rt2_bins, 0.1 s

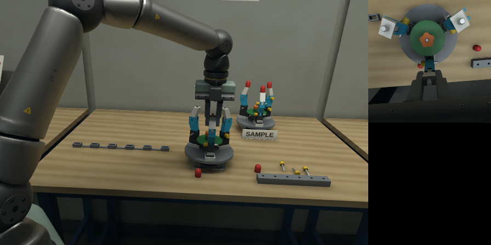R 594 3 170, 0 0 -100, 71 -70 0, 19. Base. Camera 19 -498 465, 63 68 -37, 74 -67 3

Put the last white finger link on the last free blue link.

0 128 128 128 128 128 128 187 128 128 128
